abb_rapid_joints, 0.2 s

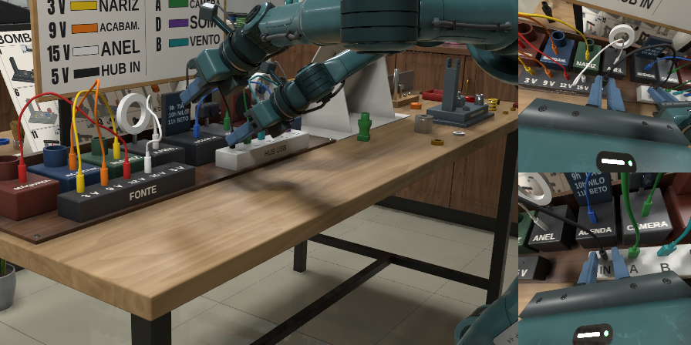R joints 86 -20 -116 54 -137 57 93, 602 177 67, 79 11 -61, 14 -99 0, 26. L joints 106 78 -113 113 -128 41 51, 552 370 181, 80 -4 -60, -6 -100 0, 10. Torso joints 355. Base. Camera -236 1258 385, 56 -78 -27, -81 -59 3
T_ROB_R: MoveAbsJ [85.9,-19.9,-115.8,53.7,-137.0,56.8,93.4], vmax, fine, tool0;
T_ROB_R: g_MoveTo 25.5;
T_ROB_L: MoveAbsJ [106.3,78.5,-112.6,113.1,-128.2,41.0,50.8], vmax, fine, tool0;
T_ROB_L: g_MoveTo 10.1;
Set_torso [355.1];
Set_base [0.0,0.0,0.0];

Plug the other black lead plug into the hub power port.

T_ROB_R: MoveAbsJ [87.1,-19.1,-115.4,56.6,-137.0,58.3,94.4], vmax, fine, tool0;
T_ROB_L: MoveAbsJ [106.0,78.3,-112.6,112.9,-128.5,40.7,51.0], vmax, fine, tool0;
T_ROB_L: g_MoveTo 0.0;
Set_base [0.0,0.3,0.0];
